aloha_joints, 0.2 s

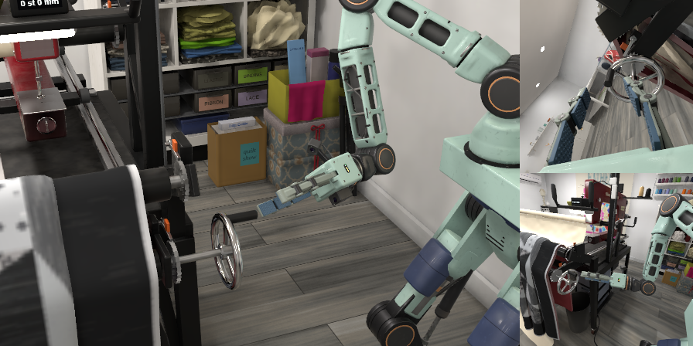R joints 51 61 21 139 -56 -84 20, 523 -23 928, 94 33 0, 24 -67 -71, 62. Torso joints 330. Camera 1012 1066 1597, -34 -82 -45, -93 38 2
[0.896, 1.060, 0.375, 2.428, -0.972, -1.465, 0.350, 0.45, 0.330]

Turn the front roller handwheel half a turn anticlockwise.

[0.868, 1.101, 0.423, 2.455, -0.843, -1.520, 0.265, 0.47, 0.330]
